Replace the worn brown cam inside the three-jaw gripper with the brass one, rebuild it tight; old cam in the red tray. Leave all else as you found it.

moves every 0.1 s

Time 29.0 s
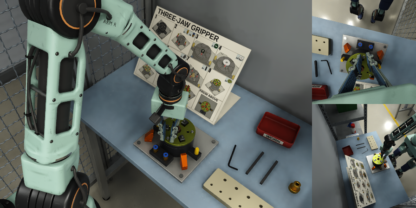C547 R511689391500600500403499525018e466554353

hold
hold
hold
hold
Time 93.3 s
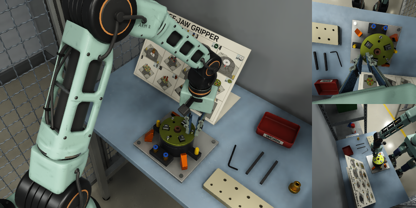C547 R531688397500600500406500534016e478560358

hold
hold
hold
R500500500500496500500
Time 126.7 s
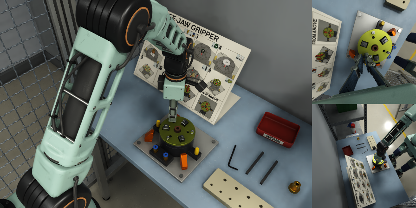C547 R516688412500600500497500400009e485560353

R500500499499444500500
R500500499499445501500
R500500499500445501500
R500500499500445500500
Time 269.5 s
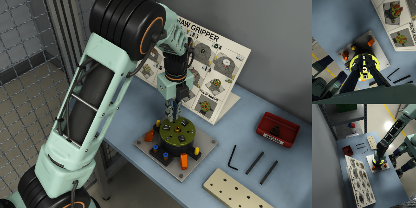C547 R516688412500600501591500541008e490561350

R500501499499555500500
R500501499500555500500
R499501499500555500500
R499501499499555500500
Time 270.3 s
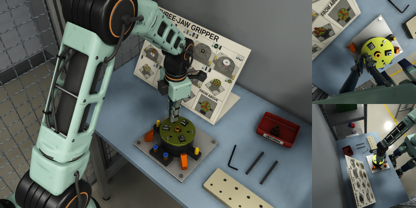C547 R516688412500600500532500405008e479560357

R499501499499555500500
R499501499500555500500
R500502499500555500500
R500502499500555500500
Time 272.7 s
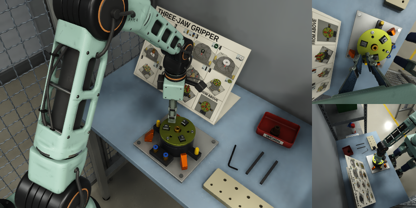C547 R515688412500600500496500400016e475560360

R500500500500445500500
R501500501499444500500
R500500500499445500500
R500500500500445501500
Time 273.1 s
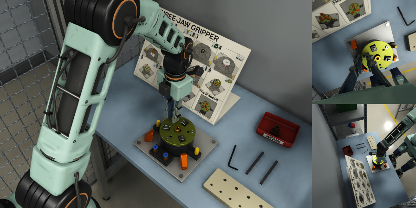C547 R515688412501600499571499430016e480560357

R500500500500445501500
R500501500500445500500e516502490
R500501500500444500500
R500501499500445500500
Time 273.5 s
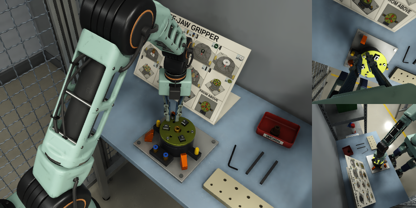C547 R516688412501600500600499507016e487560353

R500500500500445500500
R500500500500445500500
R501500500500445501500
R500500500500445501500
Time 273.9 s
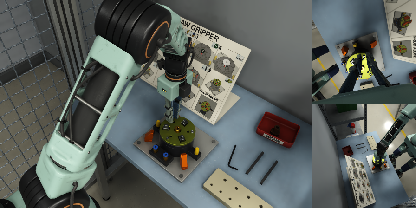C547 R516688412500600500563500578016e492562349

R500500500500444500500
R500500500500444500500
R500500500500445500500
R500500500500446500500
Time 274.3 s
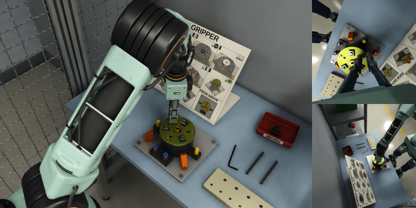C547 R515688412500600500483500599016e499564345

R499501500500448500500
R500501500500468500500
hold
R500501500
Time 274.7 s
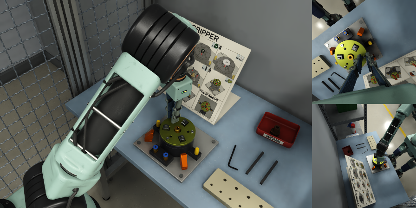C547 R515688412500600500447500585016e503565343

hold
R500501500500500500491
hold
hold
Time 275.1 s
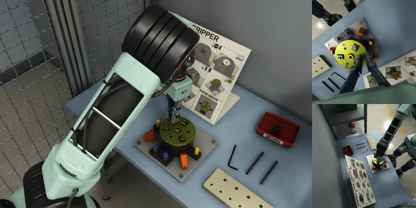C547 R516688411500600500447500585012e503566343

hold
hold
hold
R500502500500513500500
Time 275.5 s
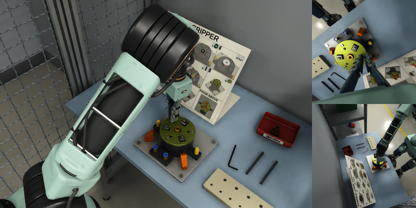C547 R515688412500600500449500586008e503565343

R500502500500535500500
R500502500500551500500
R500502499500555500500
R500502499500556500500
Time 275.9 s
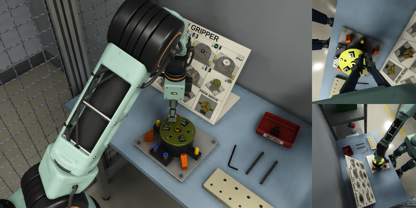C547 R515688412500600500519499598008e497563346

R500502499500557500500
R500502499500557500500
R500502499499556500500
R500502498499556500500
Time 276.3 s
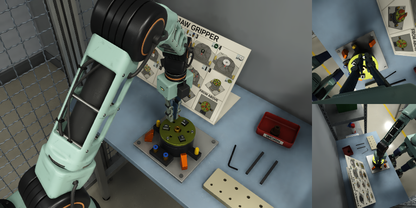C547 R515688412501600500586499552008e491561350

R500502498500556500500
R500502498500556500500
R500502498499556500500
R500502499499557501500
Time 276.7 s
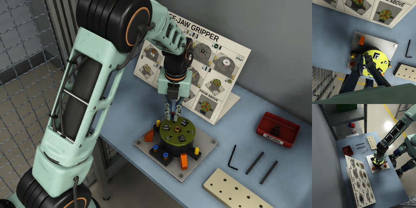C547 R516688412501600500596499471008e485560353

R500502499500557500500
R500502499500556500500
R499502499499556500500
R499502499499557500500
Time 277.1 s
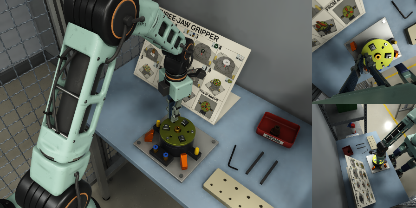C547 R516689412500600500542500409008e480560357

R499502499500556500500
R499502499500556500500
R499502499500557500500
R499502499500556500500
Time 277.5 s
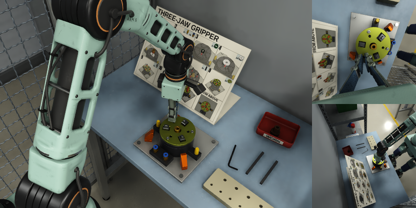C547 R516689412500600500461500408008e474560360

R499502499500556500500
R499502500500556501500
R499502500500556500500
R499502500499557500500
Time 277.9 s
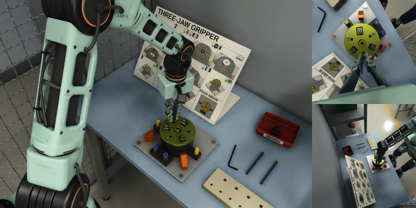C547 R516689412500600500405500468008e469561364

R499502500499556500500
R500502500500543500500
R500502500500521500500
hold
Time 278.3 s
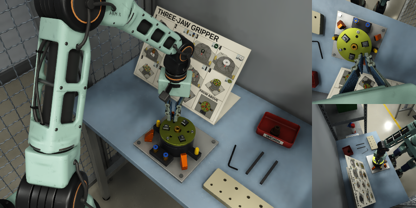C547 R516689412500600500401500517008e465562367

hold
R500501500500500500508
R500500500500496500500
R500500500500477500500
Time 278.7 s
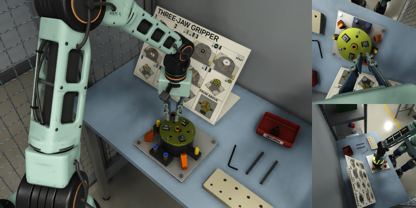C547 R515688412500600500401500510016e465562367

R500501500500457500500
R500500500500448500500
R500499500500446500500
R500500500500445500500
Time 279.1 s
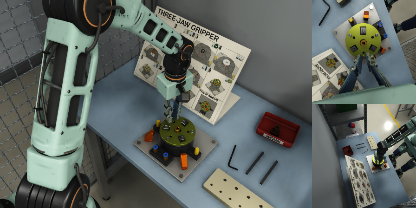C547 R515689412500600499422500437016e469561364

R501500500500445500500
R501500500500446500500
R501500500500446500500
R501501501500446501500
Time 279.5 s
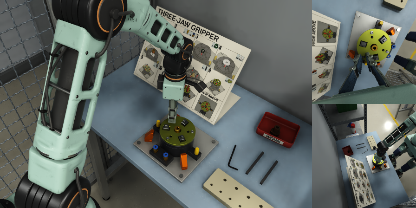C547 R516688412500600499494499400016e475560360

R500501500500446501500
R500501500500446500500
R500501500500445500500
R500501500500445500500
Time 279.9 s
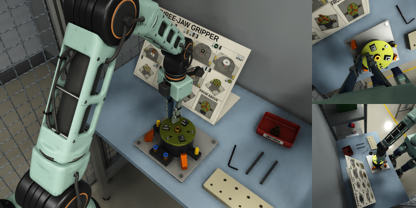C547 R516688412501600500569499428016e480560357

R500501500500446501500
R500501500500446501500
R500501500500445500500
R500501500500445500500
